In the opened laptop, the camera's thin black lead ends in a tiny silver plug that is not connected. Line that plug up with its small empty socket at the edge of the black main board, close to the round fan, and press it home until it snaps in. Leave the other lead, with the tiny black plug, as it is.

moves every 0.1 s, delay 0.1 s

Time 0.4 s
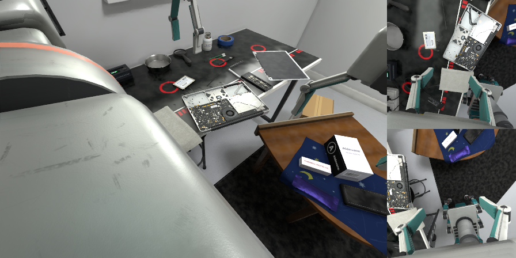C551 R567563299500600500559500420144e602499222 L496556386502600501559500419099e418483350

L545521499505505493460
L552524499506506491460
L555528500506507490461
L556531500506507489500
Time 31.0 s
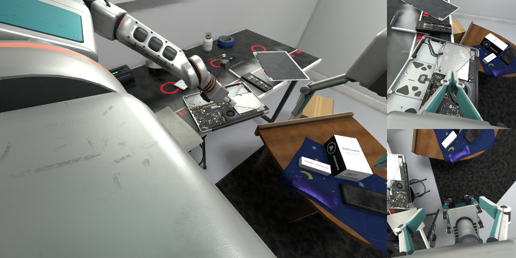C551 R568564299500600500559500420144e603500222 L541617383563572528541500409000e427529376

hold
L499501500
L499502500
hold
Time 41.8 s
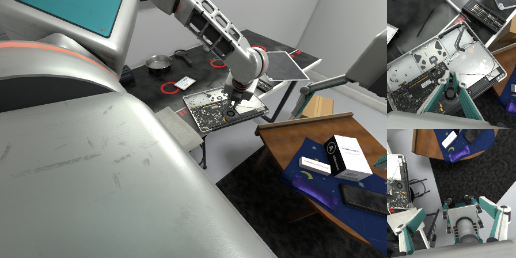C551 R568565299500600500559500420144e603500223 L543617383508590543592510461012e470512374

hold
hold
hold
hold
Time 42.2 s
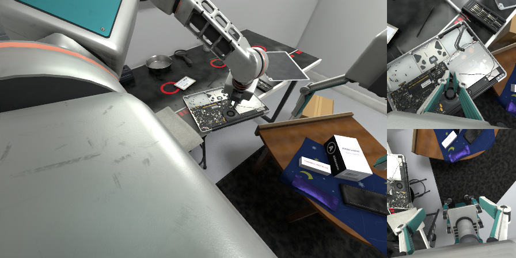C551 R568565299500600500559500420144e603500223 L543617383508590543592510461012e469512374

hold
hold
hold
hold
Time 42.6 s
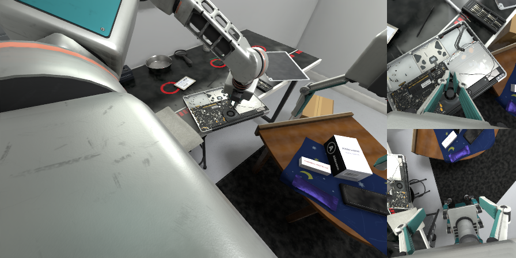C551 R568565299500600500559500420144e603500223 L543617383508590543592510461012e469512374

hold
hold
hold
hold
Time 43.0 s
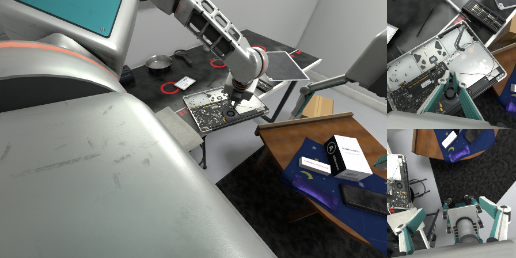C551 R568565299500600500559500420144e603500223 L543617383508590543592510461012e469512374

hold
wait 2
L500499501
L500496501500502501497
L501496501500509500500
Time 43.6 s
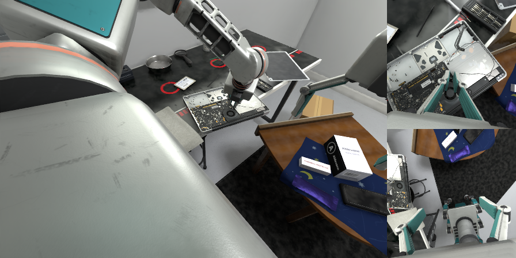C551 R568565299500600500559500420144e603500223 L543617383508590542592510461012e469512374

L502496501499516499500
L502498501498521498500
L502500501498524498500
L503500501498524498500e467515507
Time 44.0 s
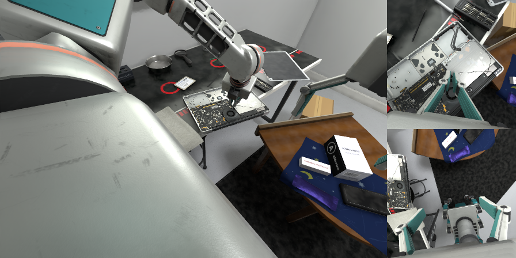C551 R568564299500600500559500420144e603500223 L543616383515591540585509448008e464513375

L503500501498525498500
L502500501498524498500
L502500501498524498500
L502500501498524498500
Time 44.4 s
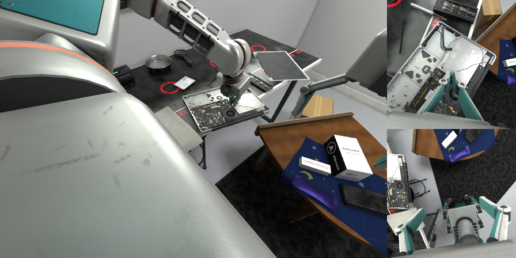C551 R568564299500600500559500420144e603500222 L544616384527591532566506425008e453518377

L502500501498525498500
L502500501497525498500e477514501
L502500500497525498500
L502500501498524498500
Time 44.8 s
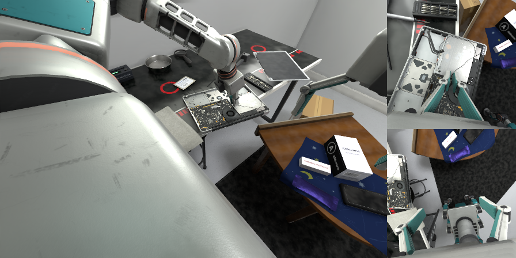C551 R568564299500600500559500420144e603500222 L544616384536591520542503409008e444521378

L501500500498523498500
L501502500499517499500
L500503500
L500504500
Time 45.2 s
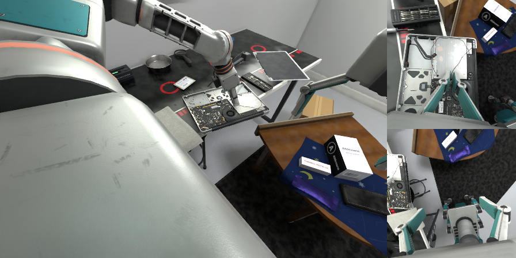C551 R568564299500600500559500420144e603500222 L545616384541591507517500401008e440525378

L500504500
hold
L500503500
hold
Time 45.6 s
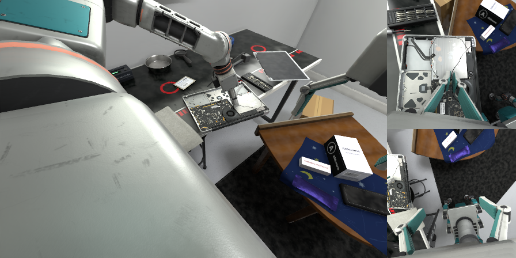C551 R568564299500600500559500420144e603500222 L545617384542591506514500401008e440525378

hold
L500501500500500500503
L500501500500500500503
L500501500500500500503
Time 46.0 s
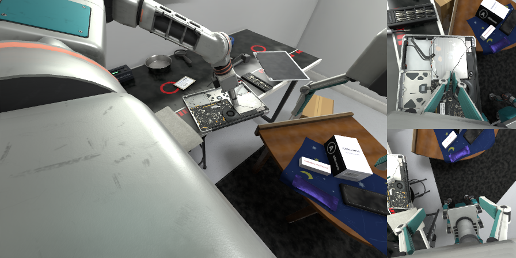C551 R568564299500600500559500420144e603500222 L545617384542591506514500401008e440525378

L500502500500500500496
hold
hold
L500501500
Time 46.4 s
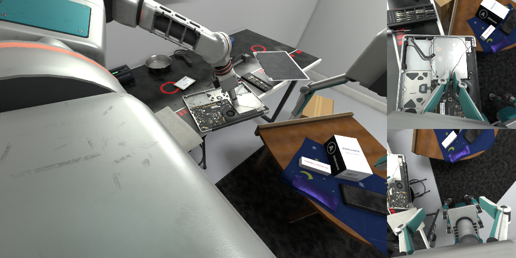C551 R568564299500600500559500420144e603500222 L545617384542591507514501401006e440525378

hold
hold
hold
L500501500499500500495
hold
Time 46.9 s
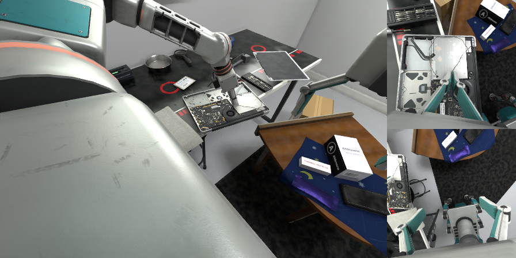C551 R568564299500600500559500420144e603500222 L545617384542591506514500401003e440525378

hold
hold
hold
L501499501
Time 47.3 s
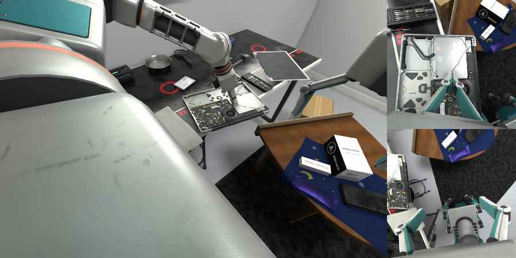C551 R568564299500600500559500420144e603500222 L545617384542591506514500401000e440526378

L502497501
L503496501
L505495502
L506497503
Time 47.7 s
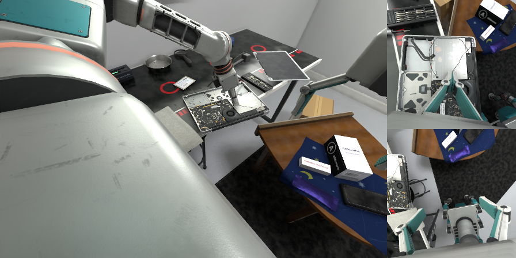C551 R568564299500600500559500420144e603500222 L546617384542591506514500401000e440525378

L507499504
L506502504
L505503504
L504503503e507496500
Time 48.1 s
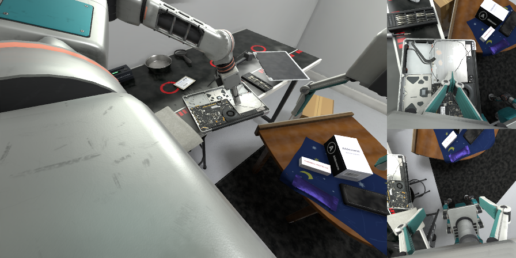C551 R568564299500600500559500420144e603500222 L548616385542591506514500401000e442525378

Le507492499
hold
L500500500501500500514
L500500500500500500510
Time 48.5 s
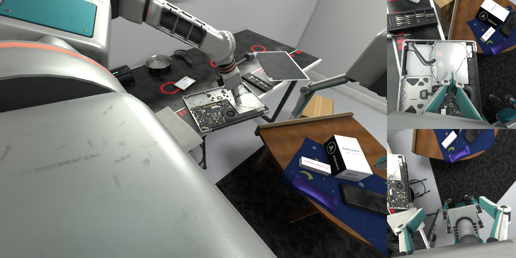C551 R568564299500600500559500420144e603500222 L549617386542591506514500401000e445523378

hold
L501498500500500500500
L500497500
L500497500
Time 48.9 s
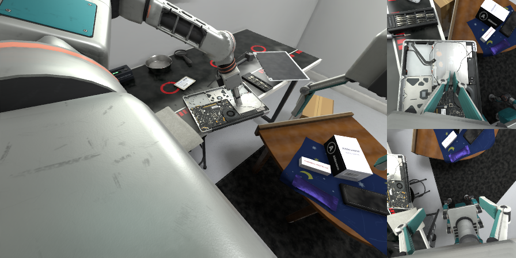C551 R568564299500600500559500420144e603500222 L549617386542591506514500401010e445523378

hold
hold
hold
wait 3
L498500498500500500497
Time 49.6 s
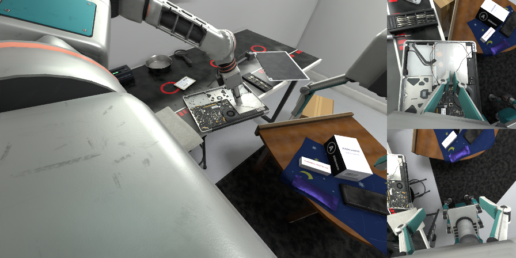C551 R568564299500600500559500420144e603500222 L549616386542591506514500401010e445522378

L495500496
L493501495
L492501494
L493502496
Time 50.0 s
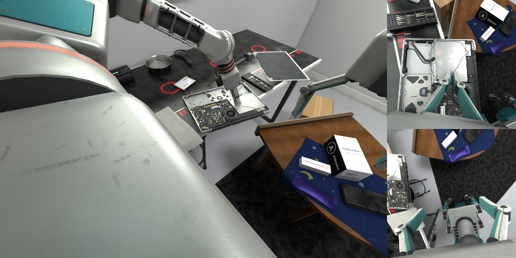C551 R568564299500600500559500420144e603500222 L547616385542591506514500401004e443523378

L495502497
L497503499
hold
L500503500
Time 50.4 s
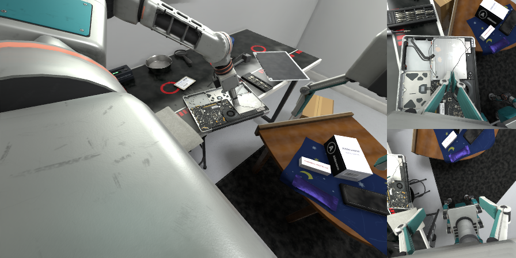C551 R568564299500600500559500420144e603500222 L546617384542591506514500401004e442523378

hold
L500501500500500500495
L500501500
hold
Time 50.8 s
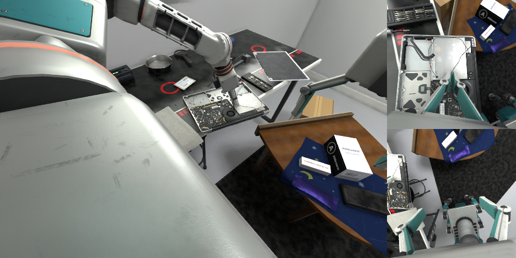C551 R568564299500600500559500420144e603500222 L546618384542591506514500401001e442523378

hold
hold
hold
hold
L501500500
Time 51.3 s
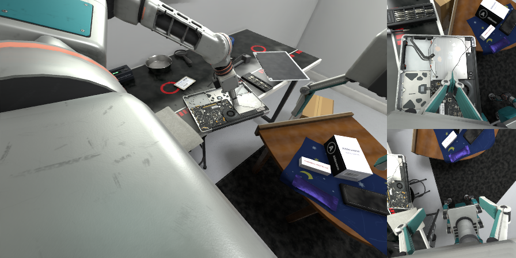C551 R568564299500600500559500420144e603500223 L546618384542591506514500401000e442523378

L502500501
hold
L502500501
L502500501
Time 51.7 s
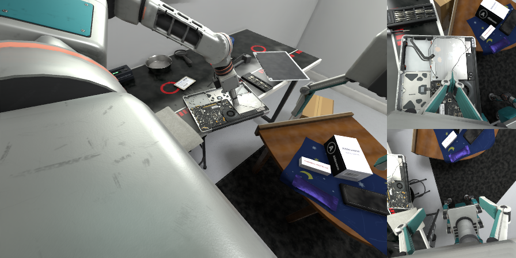C551 R568564299500600500559500420144e603500222 L546618384542591506514500401000e442523378

L503500501
hold
hold
L501500500
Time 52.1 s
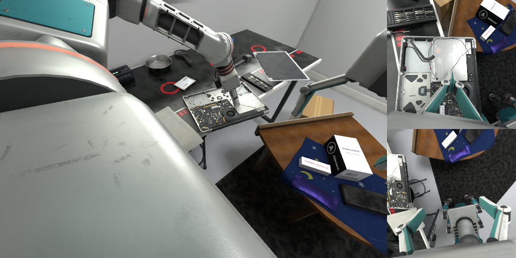C551 R568564299500600500559500420144e603500222 L547618384542591506514500401000e443523378

hold
hold
hold
hold
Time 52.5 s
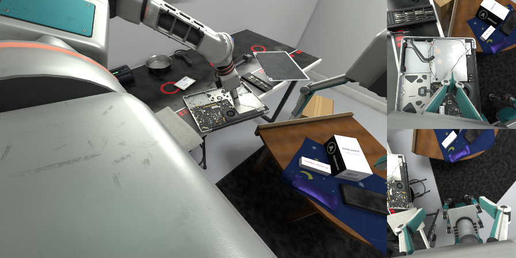C551 R568564299500600500559500420144e603500222 L547618384542591506514500401000e443523378

hold
hold
hold
hold
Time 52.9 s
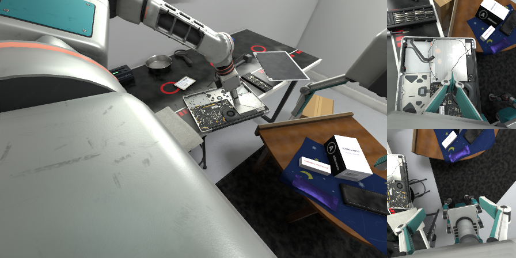C551 R568564299500600500559500420144e603500222 L547618384542591506514500401000e443523378

hold
hold
hold
hold
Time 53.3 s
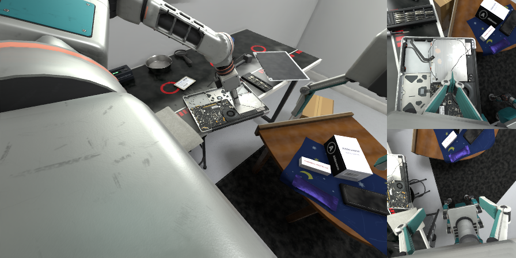C551 R568564299500600500559500420144e603500222 L547618384542591506514500401000e443523378

L500499500
L500498500500500500514
L500497500500500500509
L499497500
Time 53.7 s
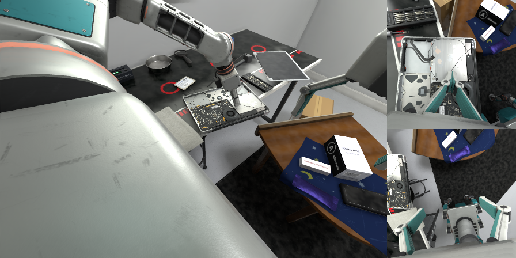C551 R568564299500600500559500420144e603500222 L547618384542591506514500401000e443523378

hold
L498498499
hold
hold
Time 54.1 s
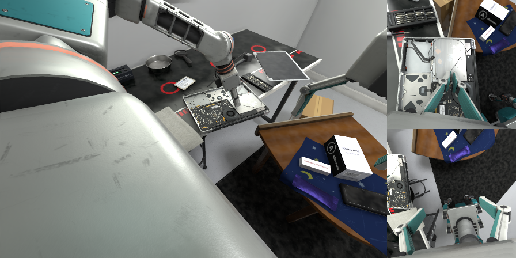C551 R568564299500600500559500420144e603500222 L547617384542591506514500401008e443522378

hold
hold
hold
hold
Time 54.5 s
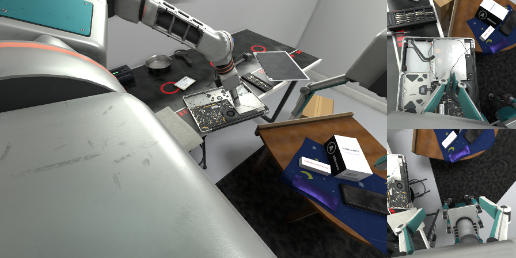C551 R568564299500600500559500420144e603500222 L547617384542591506514500401008e443522378

hold
hold
L498501500501494499492
L497501499501487498500e495501500
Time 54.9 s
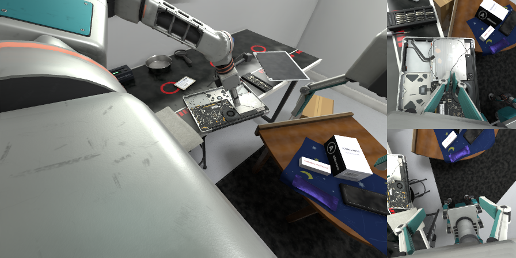C551 R568564299500600500559500420144e603500222 L547616384542591506514500401008e443522378

L496500498501481497500
L496500498501480497500
L496499499502479497500
L495500498502480496500
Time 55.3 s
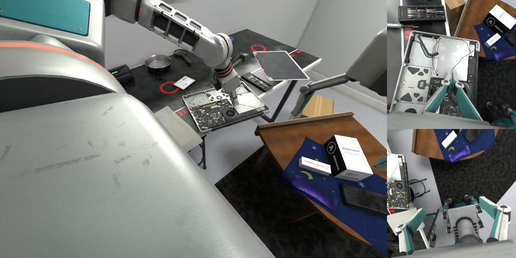C551 R567564299500600500559500420144e603500222 L545616383542589515532500405000e441521377

L495500498502479496500
L496501498501480496500
L497502499501486498500
L499502499
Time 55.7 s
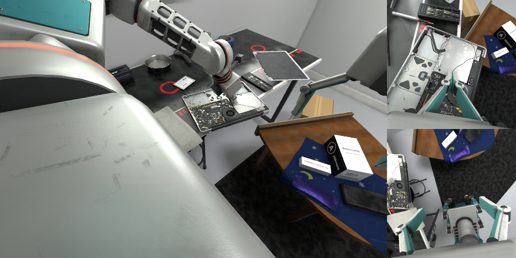C551 R567564299500600500559500420144e603500222 L543616383541587527554500416000e442521377

L500503500
L500503500
L500503500
hold
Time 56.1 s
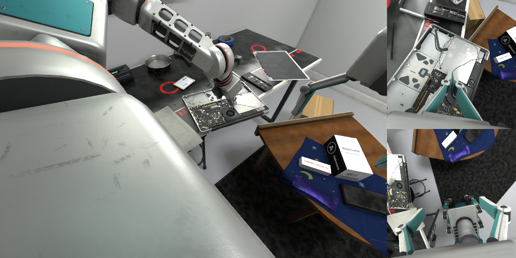C551 R567564299500600500559500420144e602500222 L543617383540587530559500419000e443521377

hold
hold
L500500501500503500500
L500500501500506500500
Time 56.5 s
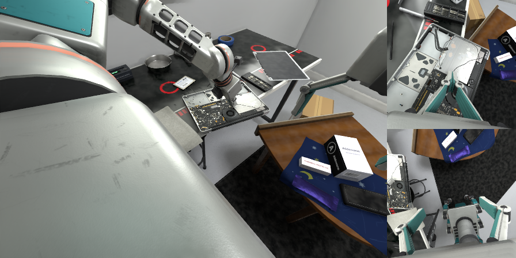C551 R567564299500600500559500420144e602500222 L543617383540587529559500419000e443521377

L500500502500509499500
L499500502500510499500
L499500502500510500500
L499500502500510500500
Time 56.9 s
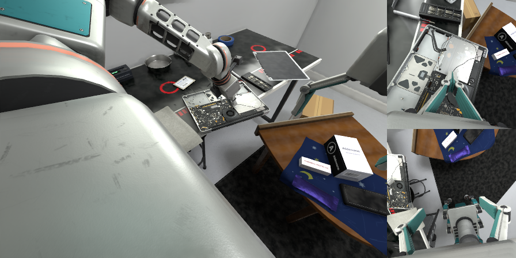C551 R567564299500600500559500420144e603500222 L543617383543587526551500414000e441522377

L500500501500510500500
L500500501500510500500
L499500502500510500500
L499500502500509500500e493504499
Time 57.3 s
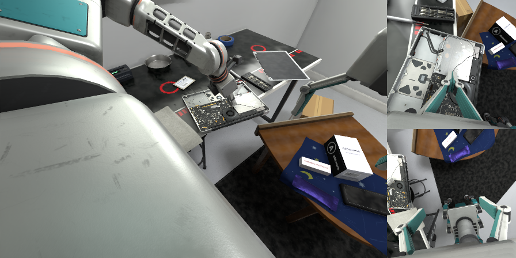C551 R567564299500600500559500420144e603500222 L543617384546587521541500409000e438522377

L499500501500506500500
hold
L500501500
hold
